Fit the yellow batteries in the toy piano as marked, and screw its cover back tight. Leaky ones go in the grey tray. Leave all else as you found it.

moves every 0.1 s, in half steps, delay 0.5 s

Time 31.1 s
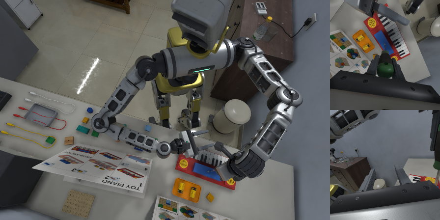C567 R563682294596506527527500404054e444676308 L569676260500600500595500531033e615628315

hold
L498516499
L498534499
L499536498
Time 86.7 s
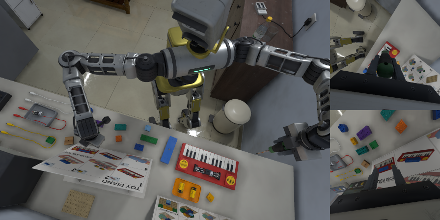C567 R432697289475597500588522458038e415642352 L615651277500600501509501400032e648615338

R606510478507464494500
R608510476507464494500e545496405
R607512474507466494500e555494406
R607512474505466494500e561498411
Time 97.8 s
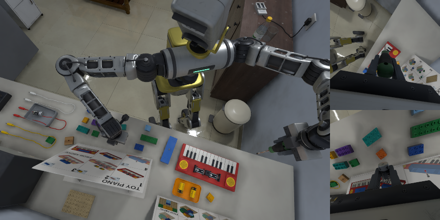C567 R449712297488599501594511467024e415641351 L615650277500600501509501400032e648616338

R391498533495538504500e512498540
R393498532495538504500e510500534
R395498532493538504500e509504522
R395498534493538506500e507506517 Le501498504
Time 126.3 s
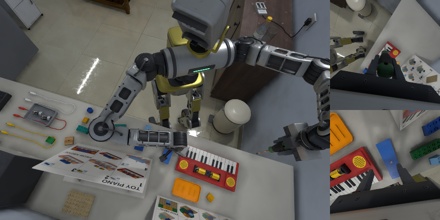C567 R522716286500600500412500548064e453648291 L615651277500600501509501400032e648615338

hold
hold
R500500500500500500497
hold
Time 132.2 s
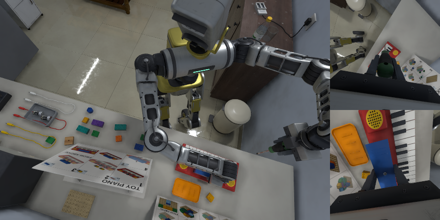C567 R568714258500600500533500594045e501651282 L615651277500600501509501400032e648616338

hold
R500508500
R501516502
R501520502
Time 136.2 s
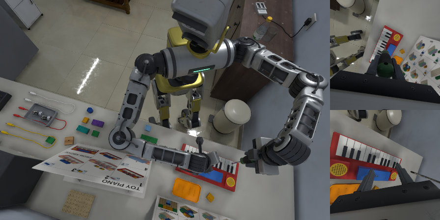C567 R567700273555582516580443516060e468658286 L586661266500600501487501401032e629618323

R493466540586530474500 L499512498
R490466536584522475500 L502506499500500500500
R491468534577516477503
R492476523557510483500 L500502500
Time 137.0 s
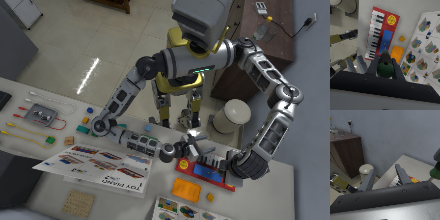C567 R563685291594519527531479407056e445675306 L568673259500600500473500404032e613625315

hold
hold
hold
L500524500500488500500
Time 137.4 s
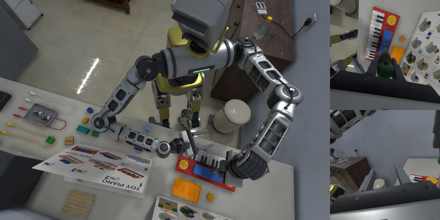C567 R562682294596505527527501404054e444677309 L568674259500600500473500404032e613625315

L498546499500478500500
L499546498500484500500
L499530498
L502520499
L502514499500502500500
L500510500500510500500
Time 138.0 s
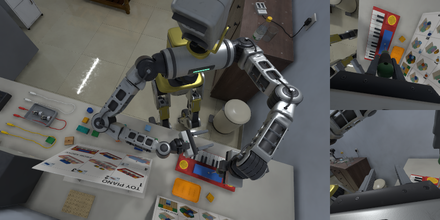C567 R562682294596505527527500404054e444677309 L568675259500600500476500403032e613625315

L500506500500524500500
L500506500500546500500
L502508499500570500500
L502508499500592500500
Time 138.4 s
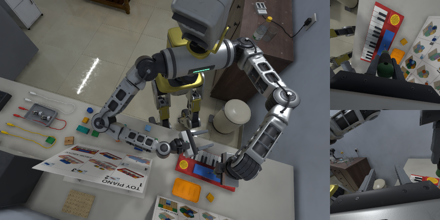C567 R562682294596506527527500404054e444677309 L568683258500600500483500402032e614629314

L502508499500606500500
L502508499500612500500
L502508499500614500500
L502508499500614500500
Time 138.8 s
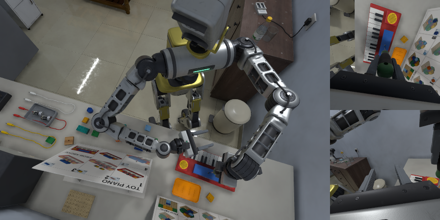C567 R562682294596506527527500404054e444677309 L568683259500600500459500409032e614630314

L501508498500614500500
L499508498498616501500
L499508498498616501500
L499508498498614501500
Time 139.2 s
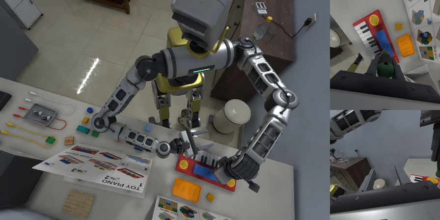C567 R562682294596506527527500404054e444677309 L568683258500600500407500463032e614631314

L499506498500614500500
L499508496500616500500
L499508498500616500500
L499508498498614501500
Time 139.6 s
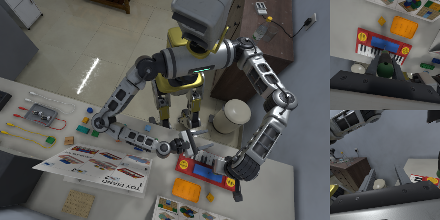C567 R562682294596506527527500404054e444677309 L568683258500600500411500545032e614632314

L499508498498614501500
L499508498501614502500
L499508498500616500500
L498508499500616500500
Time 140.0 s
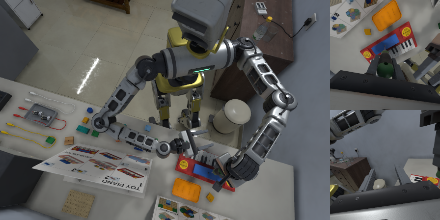C567 R562682294596506527527500404054e444677309 L568683258500600501474499597032e613633314

L498506499500612500500
L498508499501600502500
L500508500501584502500
L498508501500558500500
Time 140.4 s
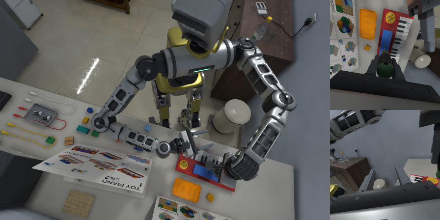C567 R562682294596506527527500404054e444677309 L568683258500600500554500584032e614634314

L498504499500536500500
L499494498500518500500
L499484498
L500478500499490502500
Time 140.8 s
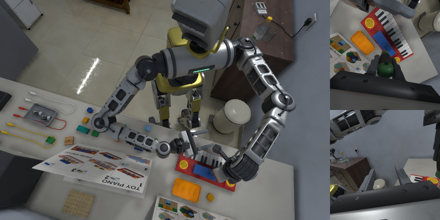C567 R562682294596506527527500404054e444677309 L568683258500600500597500523032e614634313

L501480502500476500500
L502482499500452500500
L499480498500430500500
L500482500500408500500
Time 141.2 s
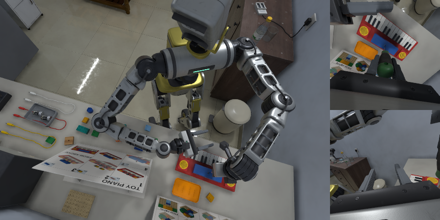C567 R562682294596506527527500404054e444677309 L568683258501600500600499500032e613634313

L500484500500392500500
L500490500500384500500
L501494502500382500500
L501498502500382500500
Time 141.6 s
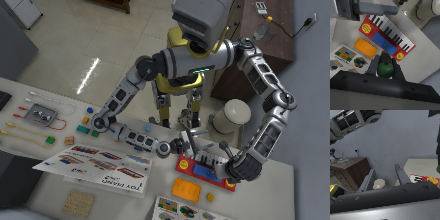C567 R562682294596505527527500404054e444677309 L568679258500600500597500526032e613631314

L502500499498384501500
L502500499500384500500
L500500500500382500500
L498500501500382500500
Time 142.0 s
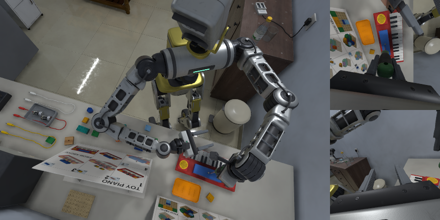C567 R562682294596506527527500404054e444677309 L568676258500600500549500587032e613629314

L498500501500384500500e501488502
L501500502500384500500
L501500502500382500500
L500500500500382500500
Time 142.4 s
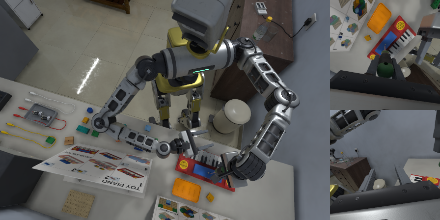C567 R562682294596506527527500404054e444677309 L568676258500600500465500594032e613629314

L500498500500382500500
L500500500500382500500
L501500502500382500500
L498500501500384500500
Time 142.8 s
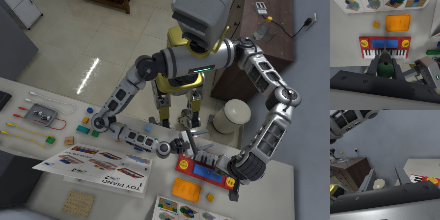C567 R562682294596506527527500404054e444677309 L568676258500600500410500544032e613627314

L498498501500386500500
L498498501500398500500
L500500500500416500500
L500500500500440500500
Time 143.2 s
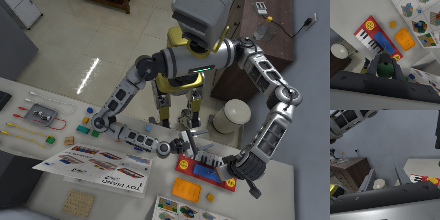C567 R562682294596506527527500404054e444677309 L568676258500600500414500449032e613626315

L500500500500462500500
hold
L500500500500496500500
hold
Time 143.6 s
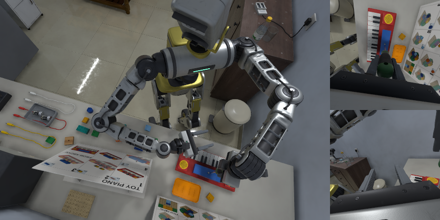C567 R562682294596505527527500404054e444677309 L568676258500600500468500405032e613624315

hold
L500516500
L501532502
L500534500
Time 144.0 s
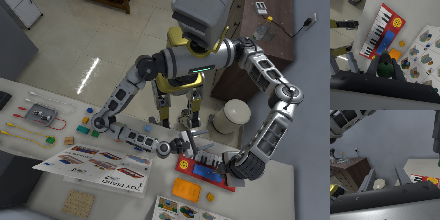C567 R562682294596506527527500404054e444677309 L568676258500600500499500400032e613624315

L500526500
L500520500
L502516499
L499510498500510500500
L499508498500524500500
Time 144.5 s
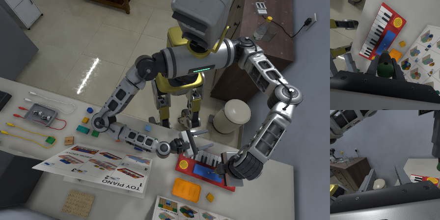C567 R562682294596506527527500404054e444677309 L568680259500600500499500400032e614626314

L499508498500548500500
L500508500500572500500
L500508500500594500500
L500508500500610500500
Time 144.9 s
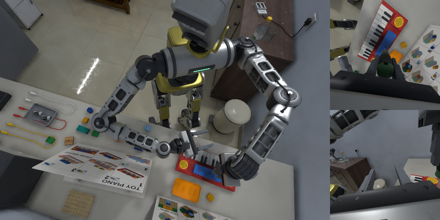C567 R562682294596506527527500404054e444677309 L568683259500600500499500400032e614628314

L502508499500616500500
L502508499500618500500
L502508499500620500500
L501508498500620500500
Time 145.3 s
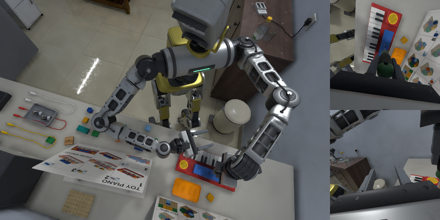C567 R562682294596506527527500404054e444677309 L568683259500600500458500409032e613629314

L501508498500618500500
L500508500500618500500
L500508500498618501500
L501508498500618500500
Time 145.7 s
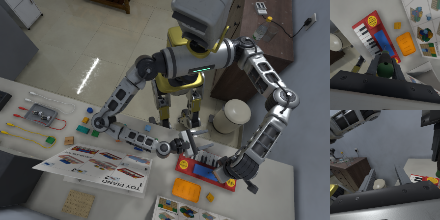C567 R562682294596506527527500404054e444677309 L568683259500600500404500472032e614630314

L501508498500620500500
L499508498500620500500
L499508498500618500500
L499508498500618500500
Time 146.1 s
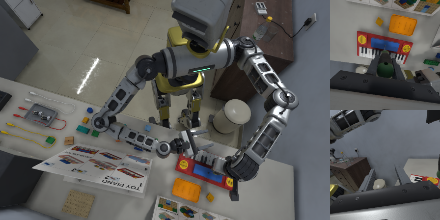C567 R562682294596506527527500404054e444677309 L568684259501600500416500555032e614631314

L499508498501618502500
L499508498501620502500
L498508499501620502500
L498508499500616500500
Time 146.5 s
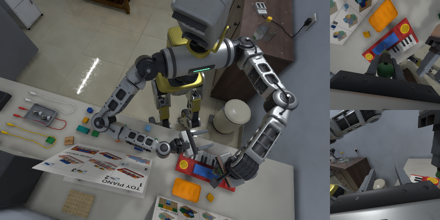C567 R562682294596506527527500404054e444677309 L568684258501600500488500599032e614632314

L498508499500602500500
L500508500501586502500
L500508500501562502500
L498506501501538502500
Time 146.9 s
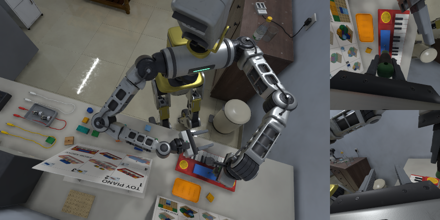C567 R562682294596506527527500404054e444677309 L568684258500600500568500573032e614633314

L498496501500518500500
L498486501
L500480500500490500500
L500480500500476500500
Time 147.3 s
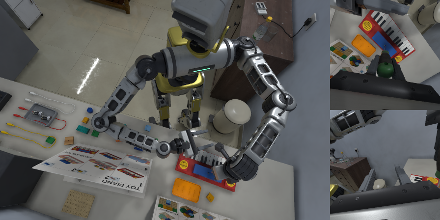C567 R562682294596506527527500404054e444677309 L568684258501600500598499518032e614633313

L499482498500452500500
L499482498500430500500
L500482500500408500500
L500484500500392500500
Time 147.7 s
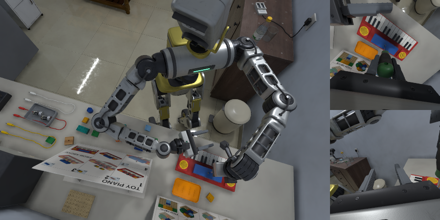C567 R562682294596506527527500404054e444677309 L568682258500600500600500501032e614632314

L500488500500384500500
L500492500498382501500
L501496502498382501500
L501498502500382500500
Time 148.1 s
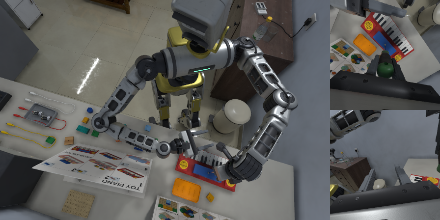C567 R562682294596506527527500404054e444677309 L568678258500600500591500542032e613630314

L501500502500384500500e499488502
L500500500500384500500
L502498499500382500500
L500500500500382500500
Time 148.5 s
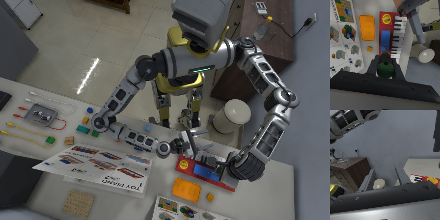C567 R562682294596506527527500404054e444677309 L568676258500600500528500596032e613629314

L501500502500382500500
L501500502500384500500
L500500500500384500500
L500500500500382500500
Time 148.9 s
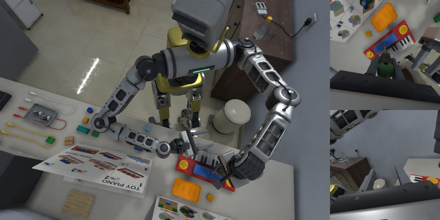C567 R562682294596505527527500404054e444677309 L568676258500600500445500583032e613627314

L498498501500382500500
L500500500500382500500
L500500500500382500500
L500500500500386500500
